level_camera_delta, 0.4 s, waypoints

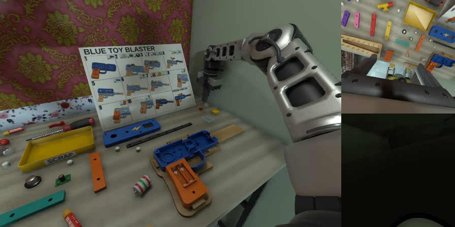R 167 278 623, -5 99 11, 50 12 -86, 0. L -297 5 123, 0 100 0, 82 0 58, 110. Base. Head -35 30. Camera 308, 0 50 87, 100 0 0

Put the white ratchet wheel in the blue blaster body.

R501490494493500496500 L500500500 B500500500
